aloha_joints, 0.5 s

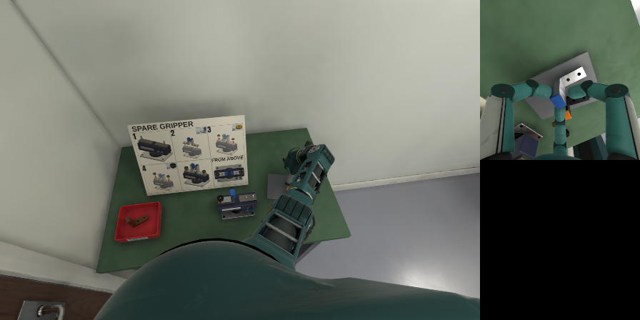R joints 51 38 45 38 -66 110, 462 -375 55, 0 0 -100, -99 -15 0, 28, tips 0 -24 137, 19 11 136, -18 10 137. Torso joints 811. Base. Camera 98 -23 845, 54 -18 -82, -32 -95 0
[0.891, 0.672, 0.784, 0.658, -1.147, 1.912, 0.19, 0.000, -0.024, 0.137, 0.019, 0.011, 0.136, -0.018, 0.010, 0.137, 0.811, 0.000, 0.000, 0.000]

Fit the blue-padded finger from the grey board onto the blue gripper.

[0.891, 0.672, 0.784, 0.658, -1.147, 1.912, 0.15, 0.000, -0.024, 0.137, 0.012, 0.007, 0.136, -0.017, 0.010, 0.136, 0.811, 0.000, 0.000, 0.001]
